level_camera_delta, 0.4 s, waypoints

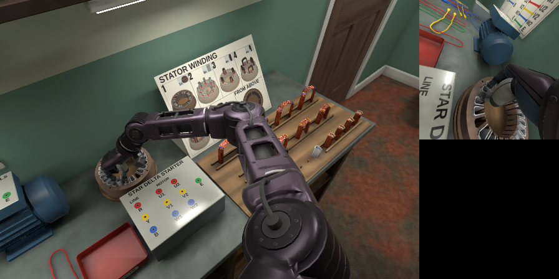R -292 594 391, -3 100 -9, -99 -5 -14, 1, tips 13 28 104, 14 48 106, 5 37 57, -8 35 50, -18 34 46. Base. Camera 674, -3 74 67, 100 4 0

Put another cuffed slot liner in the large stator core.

R499502500500500500499t500506498i501494498m500500500r500500500l500500500 B500500500
